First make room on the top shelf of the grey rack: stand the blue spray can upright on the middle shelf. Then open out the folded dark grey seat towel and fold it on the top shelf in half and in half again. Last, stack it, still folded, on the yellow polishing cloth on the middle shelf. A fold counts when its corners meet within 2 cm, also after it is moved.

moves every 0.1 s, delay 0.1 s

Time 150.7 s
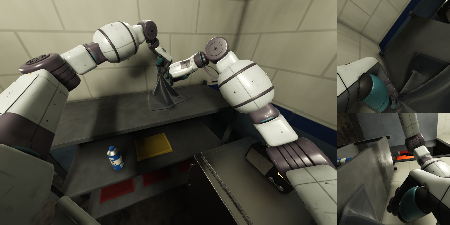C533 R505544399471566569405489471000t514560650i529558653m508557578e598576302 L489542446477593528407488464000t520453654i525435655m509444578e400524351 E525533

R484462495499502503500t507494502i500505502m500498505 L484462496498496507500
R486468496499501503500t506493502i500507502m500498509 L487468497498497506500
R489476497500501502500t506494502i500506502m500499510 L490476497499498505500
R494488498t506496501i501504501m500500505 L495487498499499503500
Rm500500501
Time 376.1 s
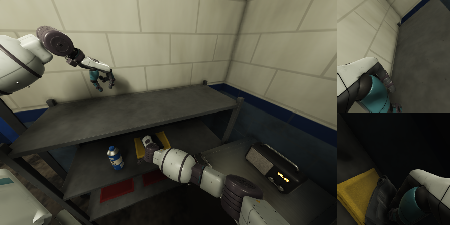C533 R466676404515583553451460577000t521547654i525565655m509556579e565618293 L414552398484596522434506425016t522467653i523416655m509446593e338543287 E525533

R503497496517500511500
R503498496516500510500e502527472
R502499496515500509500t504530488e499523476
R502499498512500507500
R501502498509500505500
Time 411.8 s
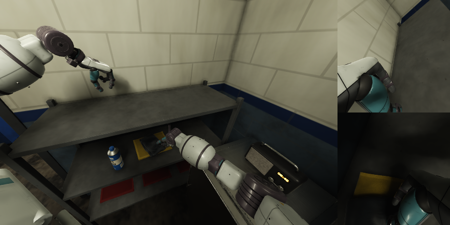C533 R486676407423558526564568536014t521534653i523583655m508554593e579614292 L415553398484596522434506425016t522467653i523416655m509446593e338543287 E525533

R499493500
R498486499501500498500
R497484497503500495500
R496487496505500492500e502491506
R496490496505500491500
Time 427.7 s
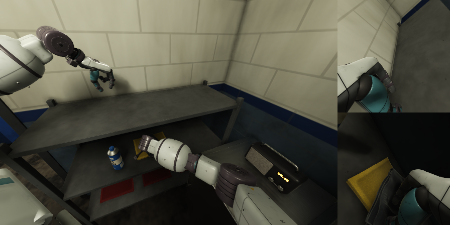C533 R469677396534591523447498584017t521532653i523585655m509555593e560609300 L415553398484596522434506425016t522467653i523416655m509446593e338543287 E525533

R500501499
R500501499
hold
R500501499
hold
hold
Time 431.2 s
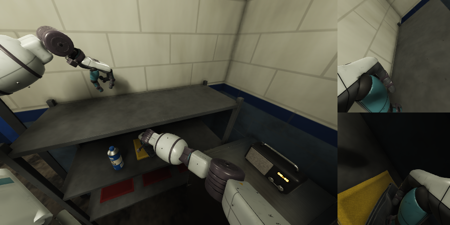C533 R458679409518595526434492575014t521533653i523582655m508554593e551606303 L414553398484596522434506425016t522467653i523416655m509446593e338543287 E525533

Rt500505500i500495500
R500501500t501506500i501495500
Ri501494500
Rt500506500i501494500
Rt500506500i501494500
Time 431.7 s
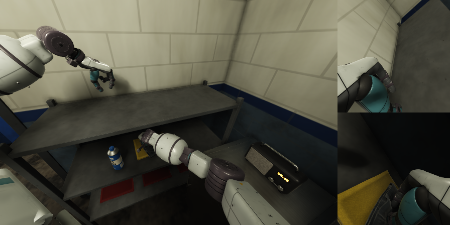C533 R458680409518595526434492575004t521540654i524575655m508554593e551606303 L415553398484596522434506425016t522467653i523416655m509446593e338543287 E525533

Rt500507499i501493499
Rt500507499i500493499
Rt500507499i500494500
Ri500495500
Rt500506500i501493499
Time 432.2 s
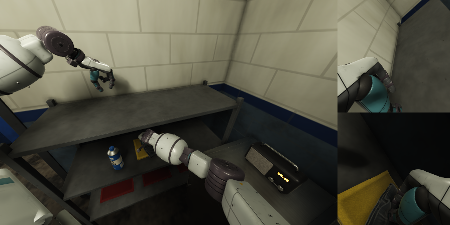C533 R458680409518595526434492575000t521547654i524569656m508554593e551606303 L415553398484596522434506425016t522467653i523416655m509446593e338543287 E525533

Rt500507499i501492498
Rt501508497i502490497
Rt503519493i504479492m501500497
Rt504529488i506469487m501499496
Rt504532487i506467485
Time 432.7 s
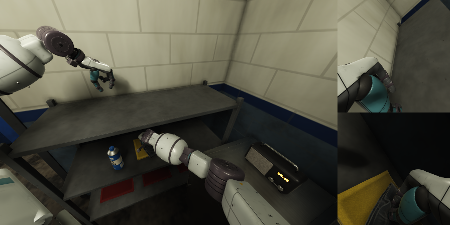C533 R458680409518595526434492575000t522548654i526567656m509554591e551606303 L415553398484596522434506425016t522467653i523416655m509446593e338543287 E525533

Rm500500496
Rm500500496
Rm500500496
Rm500500496
Rm500500496
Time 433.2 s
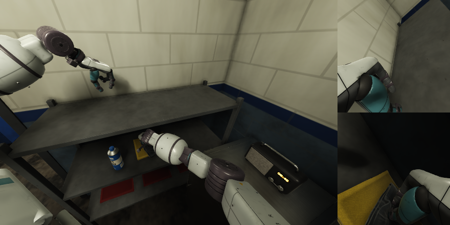C533 R458680409518595526434492575000t521548654i525566656m509553585e551606303 L415553398484596522434506425016t522467653i523416655m509446593e338543287 E525533

Rm500500496
Rm500501497
hold
Rm500502498
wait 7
R499499501
R499497501
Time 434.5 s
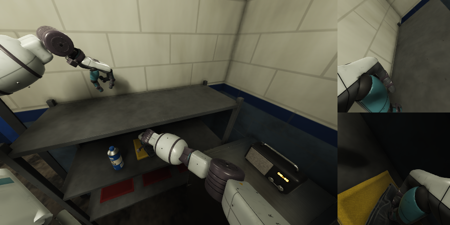C533 R458680409518595526434492575000t521548654i525566656m509556579e551606303 L415553398484596522434506425016t522467653i523416655m509446593e338543287 E525533

R499496501
R499496501
R498496501
R498497501
R499498501
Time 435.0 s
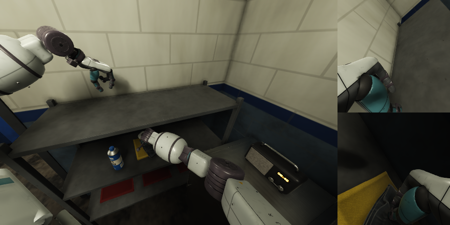C533 R457678410518595526434492575000t521548654i525566656m509556579e550605303 L415553398484596522434506425016t522467653i523416655m509446593e338543287 E525533

hold
hold
hold
R499501501
R498501502
R497501503
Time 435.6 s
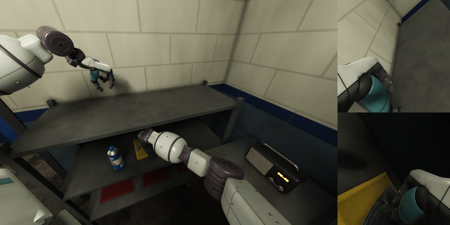C533 R457677410518595526434492575000t521548654i525566656m509556579e550605303 L415552398484596522434506425016t522467653i523416655m509446593e338543287 E525533

R498501503
hold
hold
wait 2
R499500500
hold
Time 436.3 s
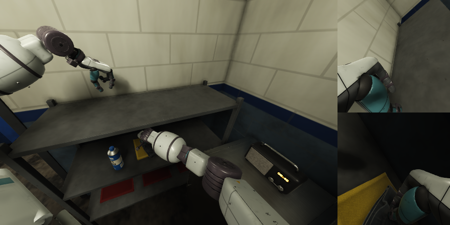C533 R456677411518595526434492575000t521548654i525566656m509556579e548604303 L415553398484596522434506425016t522467653i523416655m509446593e338543287 E525533

hold
hold
R500500501t504531487i506469486
R499500501t503520492i504480492m500499503
R499500501t501500497i500503499m500500507
R499501501t500486499i498511498m500497510
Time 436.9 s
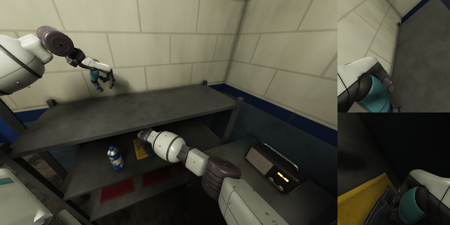C533 R456677411518595526434492575000t522548654i527567656m509555580e547604304 L415553398484596522434506425016t522467653i523416655m509446593e338543287 E525533

R499501501t499484500i495518499m500499510
R499500501t499485501m500500507
R499500502t500494500i499508500m500500503
Rt500499500i499503500m500501502
R499501501
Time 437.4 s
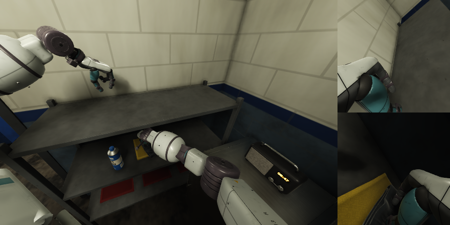C533 R455678412518595526434492575016t521532653i523583654m509554592e546604304 L415552398484596522434506425016t522467653i523416655m509446593e338543287 E525533

R499501501
hold
R499500501t500502500i500501500
Rt500505499i500497499m500500498
Rt501507499i501495499m500499496
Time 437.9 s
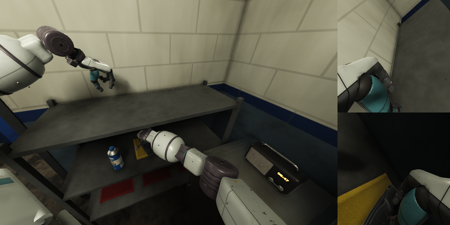C533 R455678412518595526434492575016t521533653i523584654m509555593e545604304 L415553398484596522434506425016t522467653i523416655m509446593e338543287 E525533

Ri501495499
Rm500500496
R501499500500500501500i500499500m500500496
R502494496503499502500t500499500i500501501m500500496
R506489491506498502500m500500497
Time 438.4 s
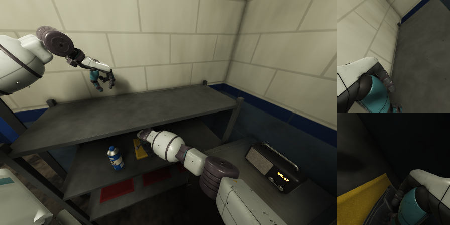C533 R455677412517595526434491575007t522539652i524579653m509554587e546604304 L415553398484596522434506425016t522467653i523416655m509446593e338543287 E525533

R512487480506498501500m500501499e537507494
R518488472504499500500t499494501i499503501m500500504e542507492
R517491473503499500500
R509496485
R502499496t500498500i500501500m499500503
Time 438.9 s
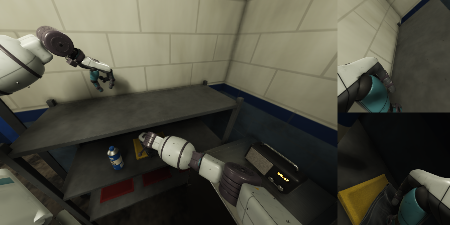C533 R461671402514593535432483572014t521534653i523583655m509554589e563608300 L414552398484596522434506425016t522467653i523416655m509446593e337543287 E525533

hold
R499500500500500500500t501500500i500499500m500500503
R501496494502501503500t500497500i499503499
R504491486503502506500t500494500i499506499m500501502
R505487476505502510500t500491500i499509500 L501499499
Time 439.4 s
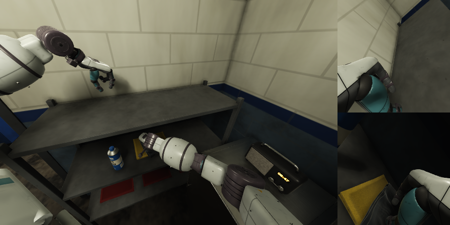C533 R462670400512592536433481572017t521531653i523584655m509554592e566609298 L415553398484596522434506425016t522467653i523416655m509446593e338543287 E525533

R505483468507503513500t500489500i499511500
R502484459507503513500t500491500i499509500
R498485454505503510500e520531466
R494488452504502507500e513526470
R491490451503502505500e508524472
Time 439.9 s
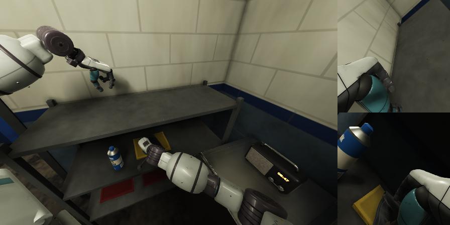C533 R462662381496589545443461572037t521519653i521598654m508555593e579624283 L415552398484596522434506425016t522467653i523416655m509446593e338543287 E525533

R490493450502501504500e505524473
R490492450502501504500e503523473
R491492452502501504500e501522473
R491492455502501504500e499520474
R493494464502501503500e498515480
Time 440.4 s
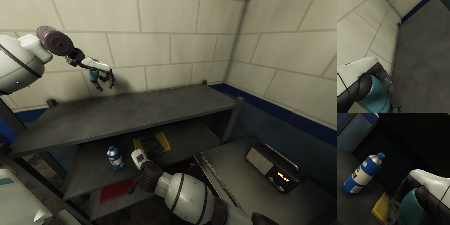C533 R456657355490586549448453571037t521519653i521598654m508555593e582637268 L414552398484596522434506425016t522467653i523416655m509446593e338543287 E525533

R495496475
R496498486
R498500495
hold
hold
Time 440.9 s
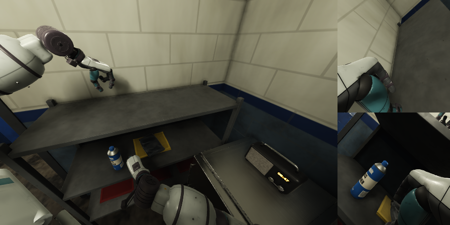C533 R454655346489585551449451571037t521519653i521598654m508555593e582641262 L414552398484596522434506425016t522467653i523416655m509446593e338543287 E525533

hold
hold
hold
hold
hold
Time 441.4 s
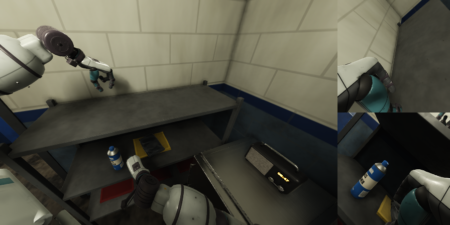C533 R454655346489585551449451571037t521519653i521598654m508555593e581641262 L415552398484596522434506425016t522467653i523416655m509446593e338543287 E525533

hold
hold
hold
hold
hold
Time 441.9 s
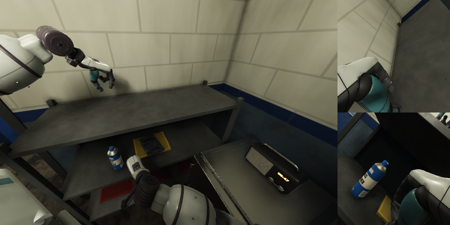C533 R454655346489585551449451571037t521519653i521598654m508555593e581641262 L415552398484596522434506425016t522467653i523416655m509446593e338543287 E525533

done
